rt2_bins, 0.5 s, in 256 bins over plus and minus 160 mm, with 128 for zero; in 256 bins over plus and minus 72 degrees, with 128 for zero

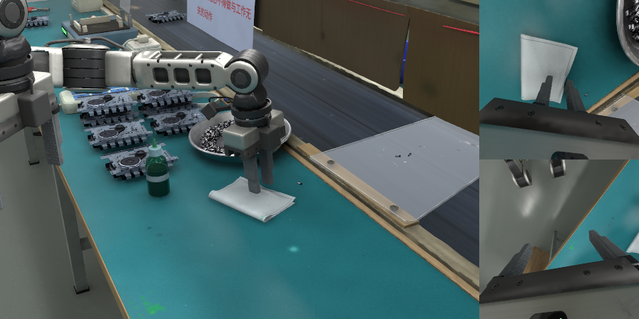R 397 74 947, 0 0 -100, 0 100 0, 110. L 586 440 777, 9 4 -100, 37 92 7, 26. Camera 882 -460 1297, -31 84 -45, 94 34 -3

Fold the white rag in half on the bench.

0 128 128 128 128 128 128 0 127 125 181 128 128 128 70
